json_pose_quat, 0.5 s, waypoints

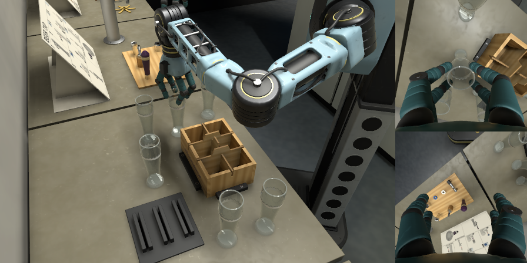R 558 -55 1083, 0 0 -100, 0 100 0, 112, tips 19 -66 131, 19 66 131, -19 66 131, -19 -66 131. L 483 230 950, -1 0 -100, -89 46 1, 29, tips 19 22 131, 19 -23 131, -19 -24 131, -19 24 131. Camera 265 959 1486, 16 -73 -67, -98 -21 0
{"right": {"position": [0.558, -0.055, 1.083], "rotation": [0.001, 0.000, -1.000, 0.001], "gripper": 0.112, "thumb": [0.019, -0.066, 0.131], "index": [0.019, 0.066, 0.131], "middle": [-0.019, 0.066, 0.131], "ring": [-0.019, -0.066, 0.131]}, "left": {"position": [0.483, 0.230, 0.950], "rotation": [0.005, 0.518, -0.855, -0.002], "gripper": 0.029, "thumb": [0.019, 0.022, 0.131], "index": [0.019, -0.023, 0.131], "middle": [-0.019, -0.024, 0.131], "ring": [-0.019, 0.024, 0.131]}}

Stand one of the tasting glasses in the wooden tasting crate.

{"right": {"rotation": [0.001, -0.001, -1.000, 0.001]}, "left": {"position": [0.483, 0.230, 1.010], "gripper": 0.014, "thumb": [0.019, 0.013, 0.129], "index": [0.019, -0.008, 0.127], "middle": [-0.019, -0.009, 0.127], "ring": [-0.019, 0.007, 0.126]}}
